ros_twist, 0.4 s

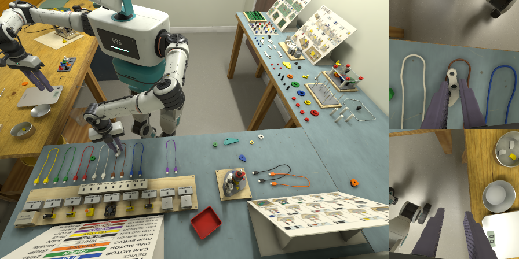R 392 -313 192, 0 0 -100, 28 -96 1, 34. L 456 114 28, 0 0 -100, -71 71 0, 18. Base. Camera 691 617 782, -54 -23 -81, -43 90 2

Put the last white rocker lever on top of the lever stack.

right_twist: {linear: {x: 0.084, y: 0.194, z: -0.071}, angular: {x: 0.00, y: 0.01, z: -0.76}}
right_gripper: {position: 0.037}
left_twist: {linear: {x: -0.011, y: 0.130, z: 0.084}, angular: {x: 0.00, y: -0.02, z: 0.71}}
left_gripper: {position: 0.000}
cmd_vel: {linear: {x: 0.000, y: 0.000}, angular: {z: 0.000}}
